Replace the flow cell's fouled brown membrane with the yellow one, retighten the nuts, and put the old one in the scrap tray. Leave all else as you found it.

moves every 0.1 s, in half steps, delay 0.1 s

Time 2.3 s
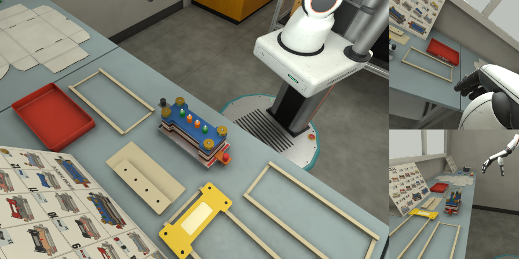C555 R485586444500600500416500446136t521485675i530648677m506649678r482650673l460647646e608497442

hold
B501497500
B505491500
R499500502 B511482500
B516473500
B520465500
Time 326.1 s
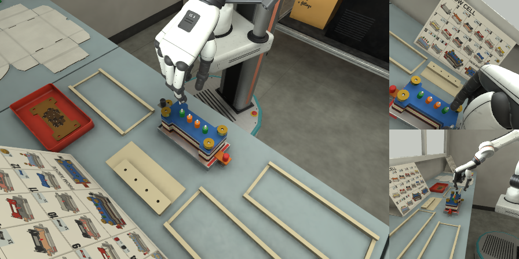C555 R498606357501600498428499431019t521538677i521596679m509561605r486557594l470555585e522509483

R442548561505546504500
R458572547503534503500
R470592535503524503500
R481586524503514503500
R491560512502508501500
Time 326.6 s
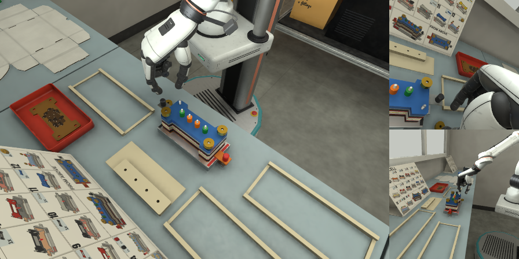C555 R484621371500600499407500464019t521538677i521596679m509561605r486557594l470555585e522510480

R496530505
hold
hold
hold
R499512502
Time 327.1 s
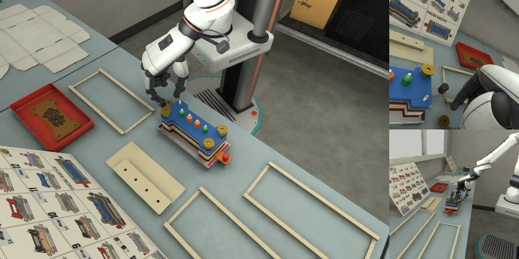C555 R483630373500600500405500467019t521538677i521596679m509561605r486557594l470555585e521510475

R499526502
R499530502
R500524500
R499514502
hold
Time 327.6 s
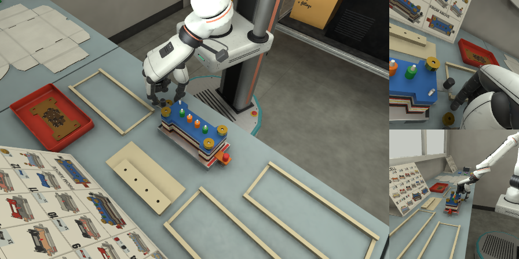C555 R483636373500600500405500467019t521538677i521596679m509561605r486557594l470555585e521511471

hold
Rt500507500i500492500
Rt500512500i501487500
R501500502t500504499i500494498
R501500502500500500500t501509498i502490497m500501497r500500497l501501497
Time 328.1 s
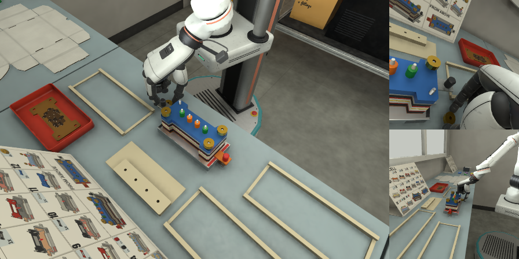C555 R483636373500600500405500467009t521545677i522589679m509561605r486557594l470555585e521511471

Rt501512496i502487496m500499495r500500496l501501496
Rt502515496m500500495r500500496
Rm500500495r500500496l501501496
Rt501513497m500500495r500500496
Rm500500496r500500496l501501497
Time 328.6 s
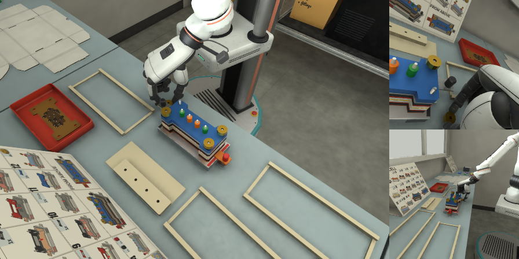C555 R483636373500600500405500467007t521546676i522587678m509562599r486557588l470557579e521511471

R500496500m500500496r500501496l500501497
R500492500i502488496m500500496r500501496l500501497
R499488502
R499484502m500500496r499501496l500501497
R499482502
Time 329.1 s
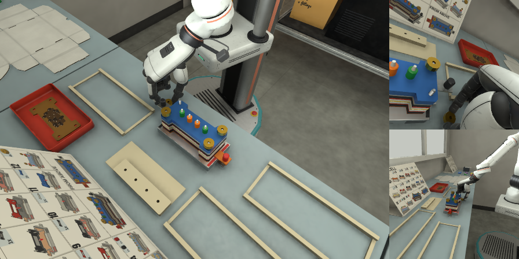C555 R483635373500600500405500467007t521546677i522587678m510562593r486558583l470558575e521511472

R499484502m500501497r499502498
R499486502
Rt502513497m500502499r500502499l500500499
R499496502
hold
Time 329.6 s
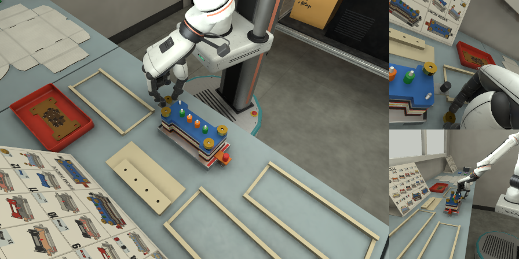C555 R483632373500600500405500467008t521546677i522587678m510564589r486560580l469559573e521510474

hold
R500482500
R501462498
R506434491
R514414485
